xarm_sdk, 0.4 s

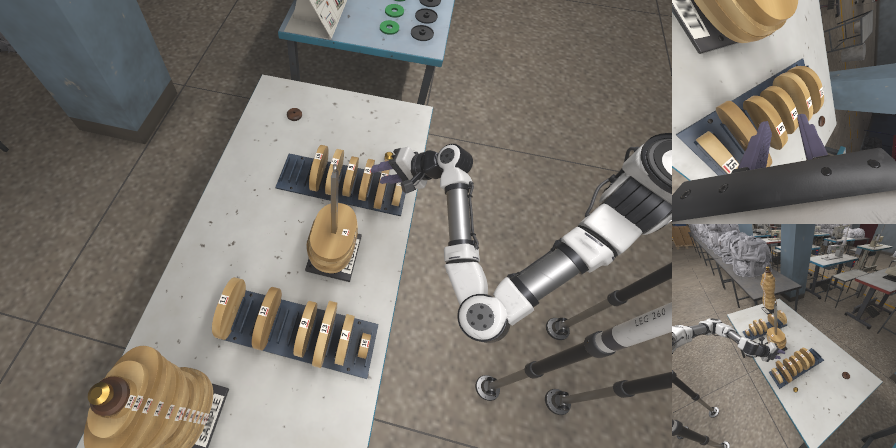R 729 -132 162, 75 -11 -65, 65 -10 76, 36. Base. Camera 690 527 1057, 11 -47 -88, -97 -25 1
arm.set_servo_cartesian([729.4, -131.9, 161.8, 130.9, 0.1, 81.3])
arm.set_gripper_position(277)
base.move(0.0, 0.0, 0.0)

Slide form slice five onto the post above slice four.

arm.set_servo_cartesian([766.6, -164.3, 164.0, 148.1, 1.3, 82.8])
